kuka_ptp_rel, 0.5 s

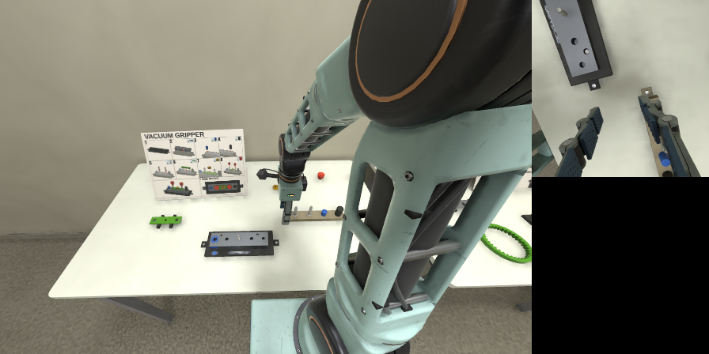R joints -19 9 -10 132 3 39 -84, 365 58 130, 0 1 -100, 100 0 0, 57. Torso joints 397. Base. Camera 1 133 675, 70 -2 -71, -2 -100 0

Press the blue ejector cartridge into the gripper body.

PTP_REL {A1 11.41, A2 3.47, A3 -3.70, A4 -4.49, A5 2.21, A6 1.63, A7 -16.59}
GRIP(53.0)
